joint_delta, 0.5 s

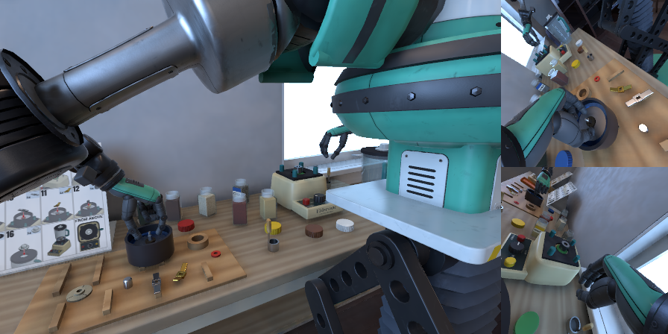R joints -61 139 14 77 -148 -45 -119, 539 -271 150, 12 24 -96, 42 87 26, 10, tips 15 35 124, 21 59 125, 4 60 125, -12 60 122, -27 62 109. L joints 0 65 -7 88 103 -81 -92, 360 401 68, 0 0 -100, -5 100 0, 17, tips 15 -24 124, 15 -69 125, 6 -43 74, -10 -40 66, -22 -39 60. Torso joints 338. Base. Camera -214 372 343, 90 -36 -24, -38 -92 -3

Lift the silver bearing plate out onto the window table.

R500500500500500500500501t500500500i500500500m500500500r500500500l500500500 L500497498497497502497496t500498500i500501500m500500501r500500499l500500499 B500500500
